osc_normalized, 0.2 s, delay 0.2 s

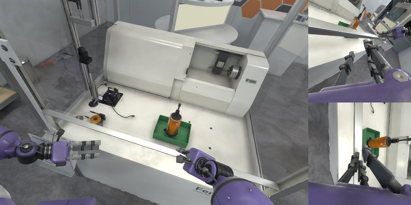R 468 -392 1071, 54 33 -78, 84 -19 51, 5. L 380 3 1039, 52 -81 -26, -40 -51 76, 36. Camera 97 -299 1731, 69 14 -71, 29 -95 10

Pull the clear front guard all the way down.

[-0.003, -0.001, -0.239, -0.011, 0.029, 0.013, 0.89, 0.000, 0.000, 0.000, 0.000, 0.000, 0.000, 0.44]
